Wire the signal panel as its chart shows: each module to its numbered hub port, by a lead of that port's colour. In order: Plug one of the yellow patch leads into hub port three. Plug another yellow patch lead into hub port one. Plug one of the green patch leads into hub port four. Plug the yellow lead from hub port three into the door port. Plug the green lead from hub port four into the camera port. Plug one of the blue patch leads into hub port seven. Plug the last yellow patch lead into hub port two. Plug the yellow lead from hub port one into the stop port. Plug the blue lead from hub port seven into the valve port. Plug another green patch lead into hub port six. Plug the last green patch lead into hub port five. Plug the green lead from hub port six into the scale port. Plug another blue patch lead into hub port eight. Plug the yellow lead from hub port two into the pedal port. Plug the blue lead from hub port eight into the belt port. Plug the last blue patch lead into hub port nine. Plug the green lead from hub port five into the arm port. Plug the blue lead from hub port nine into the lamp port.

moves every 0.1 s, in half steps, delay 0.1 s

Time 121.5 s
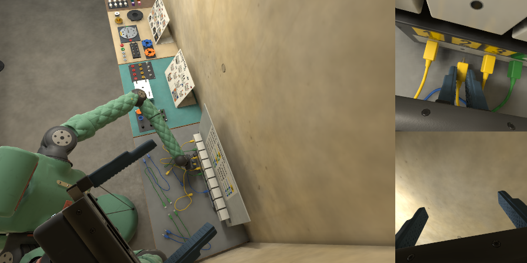C562 R501564268576500565560536429110e478685232 L530895383547587515531500405015e426795460

hold
hold
L499498496
L499498494
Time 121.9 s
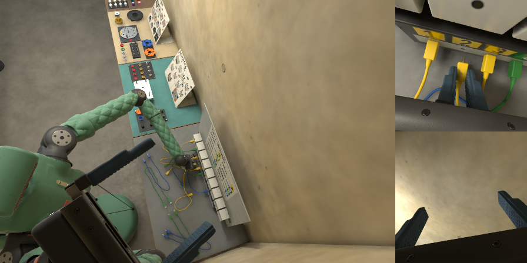C562 R500564268576500565560536429110e478685232 L530895383547587515531500405015e426795460

hold
hold
hold
hold
hold
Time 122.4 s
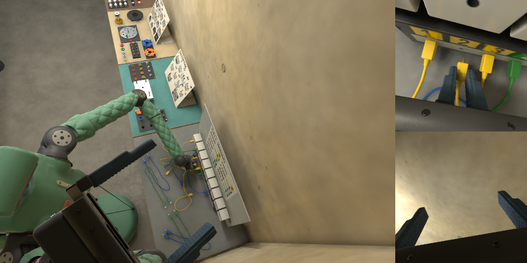C562 R501564268576500565560536429110e478685232 L530896383547587515531500405015e426795460

L501494506
L505494514
L509494513
L511494507
